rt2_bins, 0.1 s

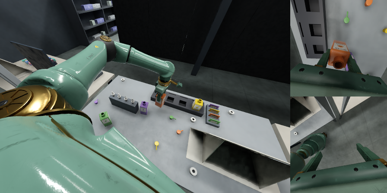R 200 -583 439, 0 0 -100, 0 -100 0, 110. L 496 234 153, -1 1 -100, -100 -7 1, 50. Base. Head 39 49. Camera 106 49 635, 51 42 -75, 63 -77 0

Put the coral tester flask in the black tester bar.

0 128 128 128 128 128 128 0 142 138 131 128 128 136 163 128 128 128 128 128
